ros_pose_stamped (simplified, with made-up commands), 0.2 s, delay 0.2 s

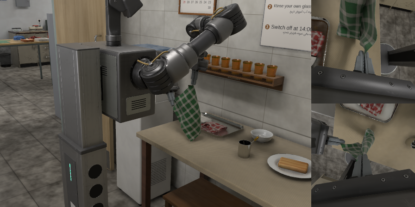R 479 -61 323, 1 12 -99, 51 -85 -10, 1. L 455 57 182, -13 -60 -79, -99 16 4, 2. Base. Camera -636 -1086 689, 61 73 -31, 77 -64 2
right_pose: {position: {x: 0.4793, y: -0.0606, z: 0.3227}, orientation: {x: -0.963, y: -0.264, z: -0.019, w: 0.057}}
right_gripper: {position: 0.0013}
left_pose: {position: {x: 0.4550, y: 0.0568, z: 0.1824}, orientation: {x: 0.618, y: -0.716, z: 0.197, w: 0.258}}
left_gripper: {position: 0.0017}
base: {forward: 0.0000, left: 0.0000, turn_left: 0.000}

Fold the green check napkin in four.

right_pose: {position: {x: 0.4566, y: -0.0329, z: 0.3099}, orientation: {x: -0.957, y: -0.277, z: -0.027, w: 0.081}}
right_gripper: {position: 0.0000}
left_pose: {position: {x: 0.4379, y: 0.1117, z: 0.2046}, orientation: {x: 0.655, y: -0.722, z: 0.133, w: 0.179}}
left_gripper: {position: 0.0013}
